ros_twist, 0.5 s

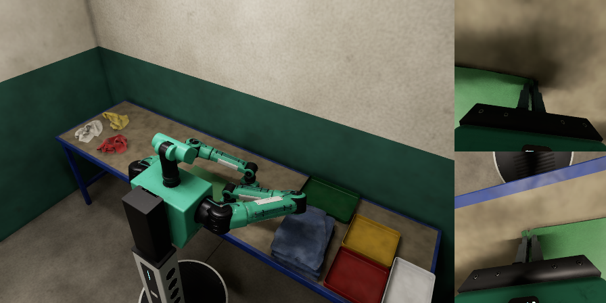R 356 -111 16, 0 1 -100, 5 100 1, 7. L 569 -118 16, 0 0 -100, -5 -100 0, 7. Base. Camera -639 -777 1470, 64 44 -63, 56 -83 0

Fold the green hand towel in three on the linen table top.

right_twist: {linear: {x: 0.001, y: 0.011, z: 0.021}, angular: {x: -0.02, y: 0.00, z: 0.02}}
right_gripper: {position: 0.008}
left_twist: {linear: {x: 0.002, y: 0.010, z: 0.020}, angular: {x: 0.01, y: 0.00, z: 0.03}}
left_gripper: {position: 0.007}
cmd_vel: {linear: {x: 0.000, y: 0.000}, angular: {z: 0.000}}
